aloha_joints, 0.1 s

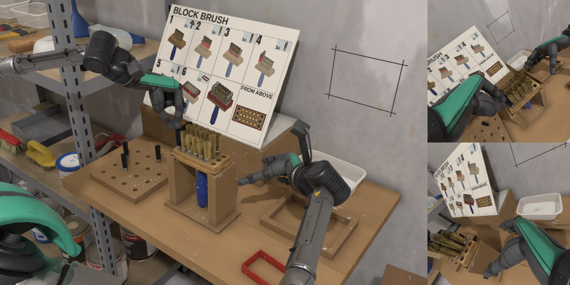R joints 57 47 -44 76 -71 55 -158, 614 -165 147, -19 86 -47, 98 13 -17, 96, tips 15 -12 123, 21 106 124, 4 106 125, -12 107 122, -28 104 102. L joints 93 37 -74 106 59 -72 58, 556 18 231, 7 -17 -98, -97 23 -11, 0, tips 15 -40 125, 24 -50 125, 6 -52 125, -10 -40 66, -22 -39 60. Torso joints 230. Base. Camera -27 -575 692, 66 54 -53, 63 -78 -1
[1.618, 0.651, -1.291, 1.853, 1.023, -1.252, 1.020, 0.00, 0.015, -0.040, 0.125, 0.024, -0.050, 0.125, 0.006, -0.052, 0.125, -0.010, -0.040, 0.066, -0.022, -0.039, 0.060, 1.001, 0.819, -0.763, 1.323, -1.233, 0.955, -2.751, 1.00, 0.015, -0.012, 0.123, 0.021, 0.106, 0.124, 0.004, 0.106, 0.125, -0.012, 0.107, 0.122, -0.028, 0.104, 0.102, 0.230, 0.000, 0.000, 0.000]

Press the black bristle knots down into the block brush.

[1.599, 0.654, -1.301, 1.853, 1.007, -1.238, 1.022, 0.00, 0.016, -0.053, 0.120, 0.022, -0.045, 0.123, 0.005, -0.046, 0.123, -0.010, -0.040, 0.063, -0.021, -0.039, 0.057, 1.005, 0.813, -0.764, 1.313, -1.234, 0.958, -2.755, 1.00, 0.015, -0.012, 0.123, 0.021, 0.106, 0.124, 0.004, 0.106, 0.125, -0.013, 0.107, 0.122, -0.028, 0.104, 0.102, 0.230, 0.000, 0.000, 0.000]
